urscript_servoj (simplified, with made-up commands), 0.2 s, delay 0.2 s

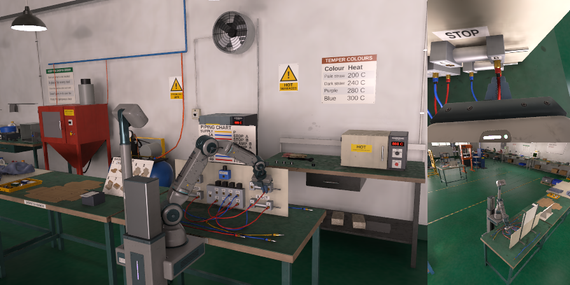R joints 44 27 14 93 17 36 -44, 610 -291 997, 50 0 -86, -1 -100 -1, 7. Torso joints 455. Base. Camera -1316 -1062 1625, 85 50 -16, 50 -87 -3
servoj([0.7643, 0.4669, 0.2386, 1.6264, 0.2950, 0.6308, -0.7691])
rq_move(239)
set_torso([0.455])
set_base([0.000, 0.000, 0.0000])

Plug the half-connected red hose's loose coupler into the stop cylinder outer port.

servoj([0.7705, 0.4580, 0.2409, 1.6375, 0.2979, 0.6321, -0.7753])
set_base([0.000, 0.000, 0.0003])
